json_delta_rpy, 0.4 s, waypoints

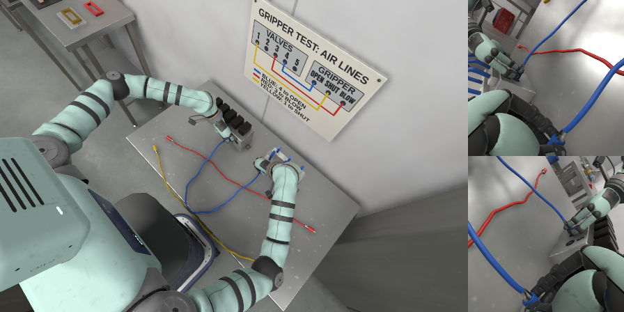R 530 -103 60, 19 0 -98, 4 100 0, 7, tips 14 26 104, 18 46 106, 4 46 105. L 530 98 56, 19 0 -98, 0 100 0, 8, tips 14 -29 105, 17 -50 105, 3 -50 105. Base. Camera 199 -226 882, 33 27 -91, 71 -71 5

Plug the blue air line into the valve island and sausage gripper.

{"right": {"position": {"x": 5.0, "y": -0.9, "z": -1.1}, "rotation": {"roll": -0.1, "pitch": -0.1, "yaw": -0.1}, "grip": 0.00, "thumb": {"thumb_x": 5.1, "thumb_y": 33.9, "thumb_z": -17.1}, "index": {"index_x": -2.9, "index_y": -28.9, "index_z": -18.0}, "middle": {"middle_x": -0.2, "middle_y": -6.9, "middle_z": -3.8}}, "left": {"position": {"x": 5.8, "y": 1.2, "z": -0.4}, "rotation": {"roll": 0.1, "pitch": 0.2, "yaw": -0.1}, "grip": 0.00, "thumb": {"thumb_x": 2.5, "thumb_y": -33.7, "thumb_z": -18.9}, "index": {"index_x": -0.9, "index_y": 23.9, "index_z": -12.0}, "middle": {"middle_x": 1.1, "middle_y": 10.9, "middle_z": -5.0}}, "base": {"forward": 0.5, "left": -0.8, "turn_left": 0.0}}
